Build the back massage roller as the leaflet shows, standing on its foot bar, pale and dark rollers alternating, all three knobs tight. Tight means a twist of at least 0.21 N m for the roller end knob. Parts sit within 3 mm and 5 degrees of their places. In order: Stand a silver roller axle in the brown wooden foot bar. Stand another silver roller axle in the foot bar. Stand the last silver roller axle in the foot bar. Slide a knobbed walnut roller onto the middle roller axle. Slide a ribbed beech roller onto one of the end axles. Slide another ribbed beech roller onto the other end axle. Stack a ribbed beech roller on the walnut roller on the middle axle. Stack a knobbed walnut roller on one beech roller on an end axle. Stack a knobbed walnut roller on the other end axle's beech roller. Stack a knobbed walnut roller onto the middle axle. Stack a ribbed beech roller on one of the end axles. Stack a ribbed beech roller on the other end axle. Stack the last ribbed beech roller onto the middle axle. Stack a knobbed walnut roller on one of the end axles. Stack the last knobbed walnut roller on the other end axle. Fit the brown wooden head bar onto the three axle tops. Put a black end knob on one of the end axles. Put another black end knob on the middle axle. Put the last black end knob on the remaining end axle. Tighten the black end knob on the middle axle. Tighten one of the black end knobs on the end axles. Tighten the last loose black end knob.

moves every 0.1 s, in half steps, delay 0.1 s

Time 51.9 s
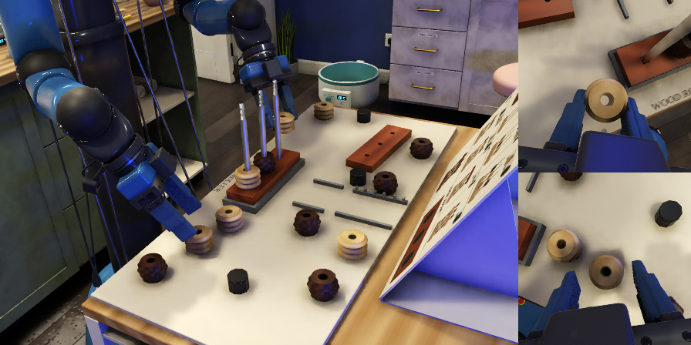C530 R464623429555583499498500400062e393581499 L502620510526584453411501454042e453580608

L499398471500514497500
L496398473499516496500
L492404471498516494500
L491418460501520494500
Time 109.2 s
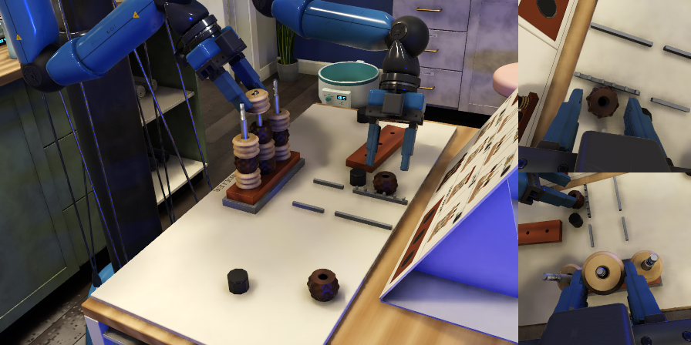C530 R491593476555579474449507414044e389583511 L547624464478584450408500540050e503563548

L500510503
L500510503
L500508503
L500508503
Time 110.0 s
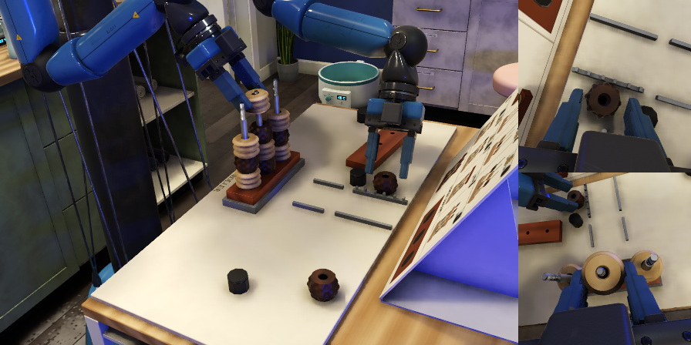C530 R491593476555579474449507414044e389583511 L547628465478584450408500540050e503563548

L501508502
L501508502
L499510498
L499510498
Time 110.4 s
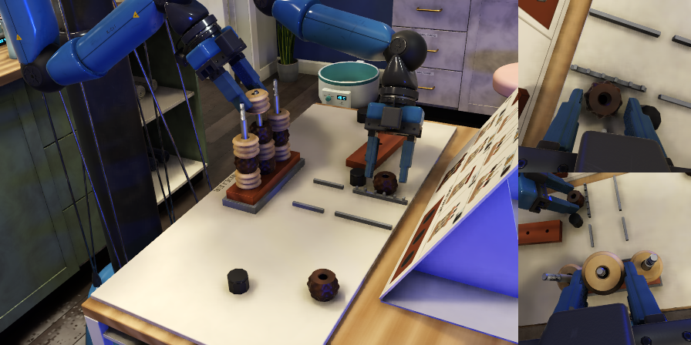C530 R491593476555579474449507414044e389583511 L547630465478584450408500540050e503563548

L497508500
L500506500
L500502500
hold
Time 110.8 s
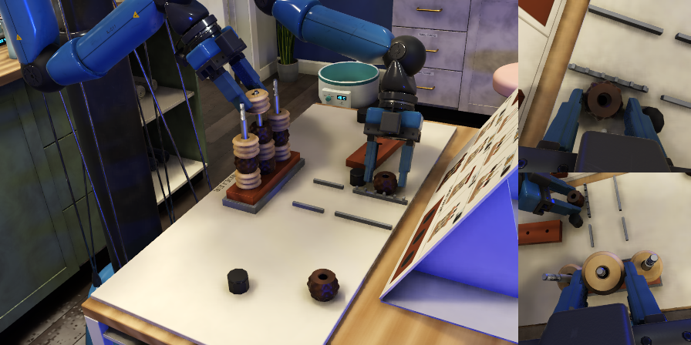C530 R491593476555579474449507414044e389583511 L546632465478584450408500540050e504562548

hold
hold
R500502500498500504500
R503504500497500507500
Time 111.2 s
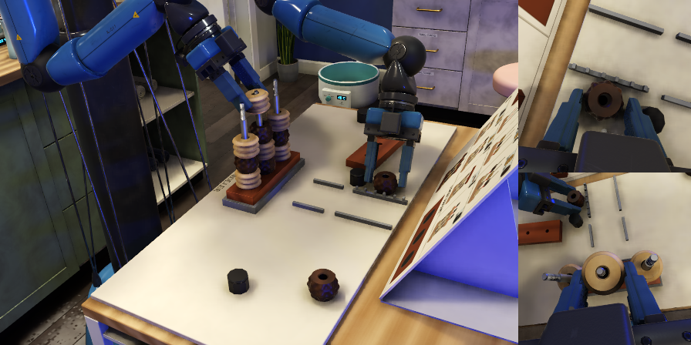C530 R491593476555579474449507414044e389583511 L546632465478584450408500540050e504562548

R507510503497500510500
R508516504496500512500 L500500500500500500460
R508522504498500511500 L500500500500500500460
R504526502 L500500500500500500460
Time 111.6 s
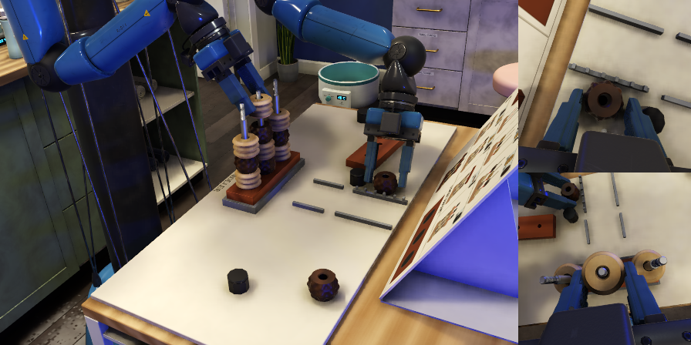C530 R492596476550582472449501414044e393582510 L546632465478584450408500540050e504562548

R501520502500500503500
R498512501500500500514
R498504501500500500508 L498498501500500500490
L500498500500500500490
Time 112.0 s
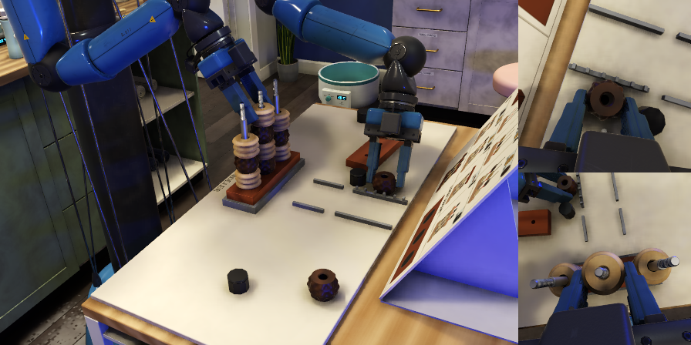C530 R492600476547584472449500414044e393582511 L546633465478584450408500540042e504562547

R500500500 L500500500500500500490
hold
hold
L500496500
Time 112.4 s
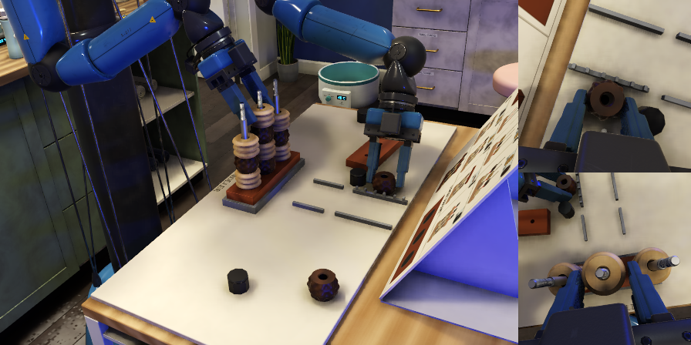C530 R492601476547584472449499414052e393582511 L546633465478584450408500540042e504562547

L501486502
R498498501 L500476503
R492494506 L491458504501496502500
R481486511 L479442508505492504500
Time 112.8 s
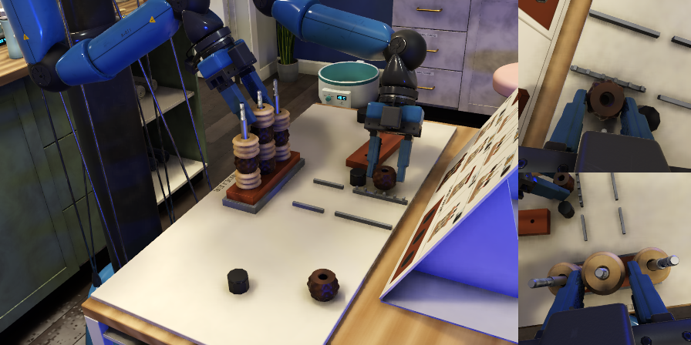C530 R492600476547584472449499414052e393582511 L546629465478584450408500539042e503563548

R469474515 L462430515507488507500
R463464514499500498510 L447424518509482509500
R474452499497502495500 L438422520506474505500
R492442479494502492500 L438420520504470502500
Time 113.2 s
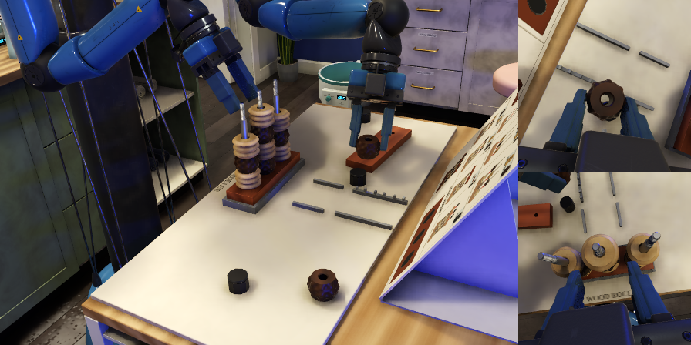C530 R486594479548583471449499414052e389583512 L537613468481586452404494528042e495569553

R511444450494504492500 L437418522498470501500
R525454428493504493500 L439418524496470501500
R536474416492504496500 L435422529491470501500
R542496411494504499500 L431426534490474503500
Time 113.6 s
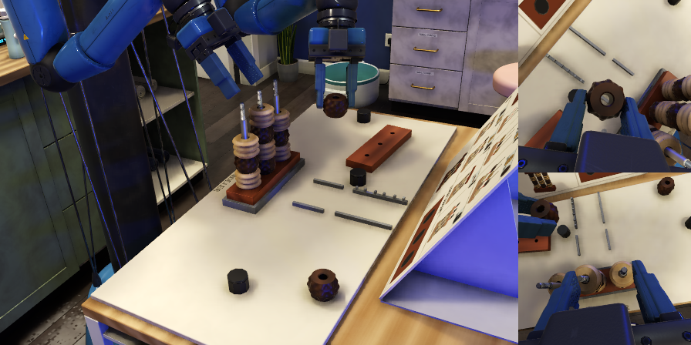C530 R489583467551579466447498416062e395582509 L523594474493585447400495504042e484576561

R542516411495502503500 L424438542493478505500
R541532412496502505500 L421452544496480505500
R540544418499502506500 L427470542499486506500
R536552420502500506500 L442486539502490506500
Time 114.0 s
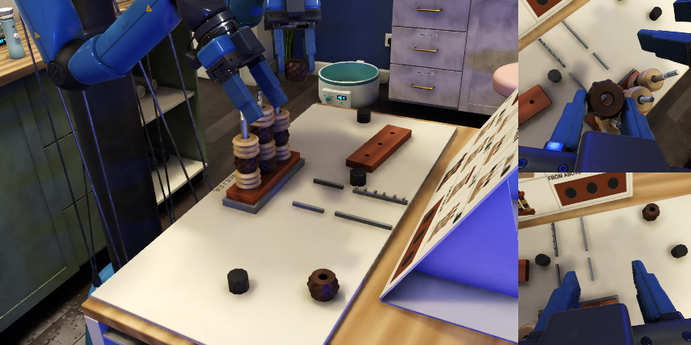C530 R498588447549579463445494417062e406580502 L507582484501582443401492487042e473580571

R534556420503498505500 L465500527
R530560418503498505500 L482508513
R525564418503500505500 L493506505501500502500
R521568419504500502500
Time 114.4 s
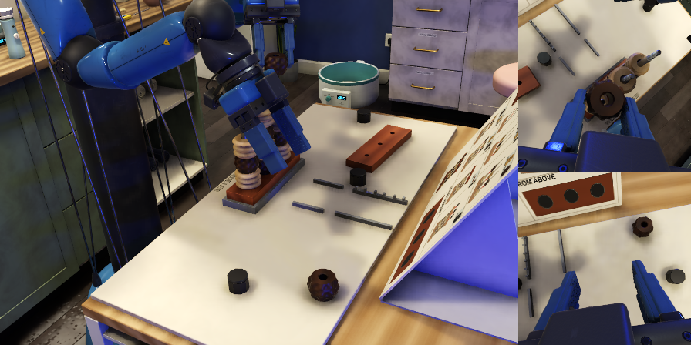C530 R504599431546582465446494416062e414576493 L500582489501583444402490484042e469582577

R520570417504498502500
R520568417506498501500
R519558420504498499500
R515546428503498498500
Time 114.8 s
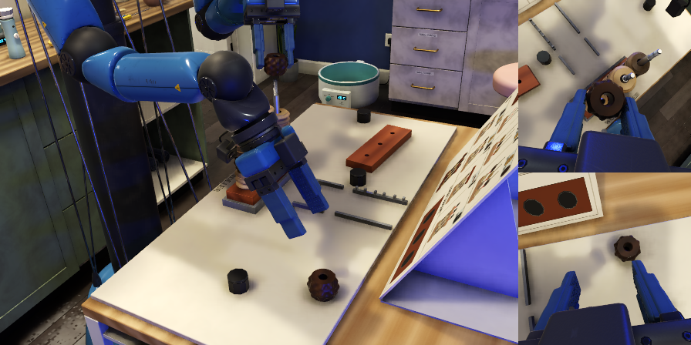C530 R509615410545584469447497415062e422569482 L500582489501583444402490484042e469582577

R509532444502498496500
R504520465
R501510484
hold
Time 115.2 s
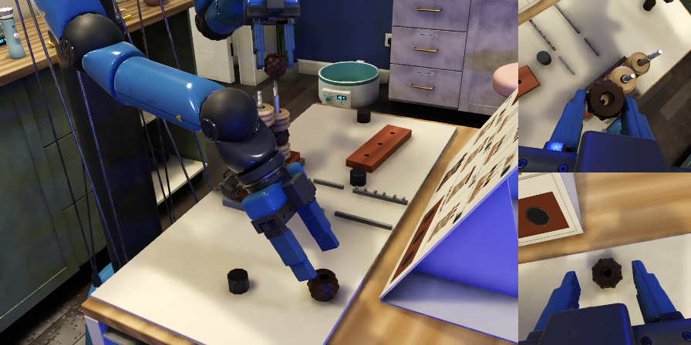C530 R511622399547584471448499414062e427561472 L500582489500583444402490484042e468582577

hold
hold
hold
hold
hold
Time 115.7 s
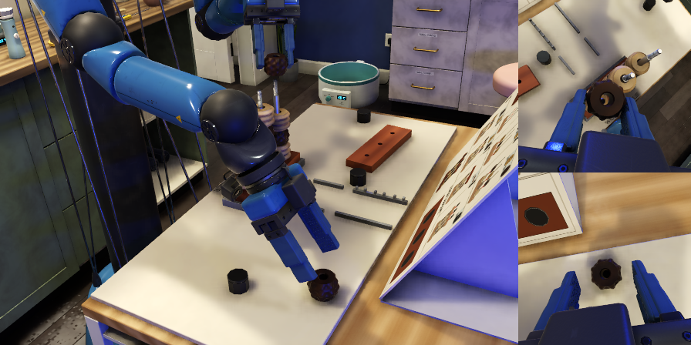C530 R511622399547583471448499414062e427561471 L500582489500583444402490484042e468582577

R500500500
hold
R501500502502500499500
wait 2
L500502500
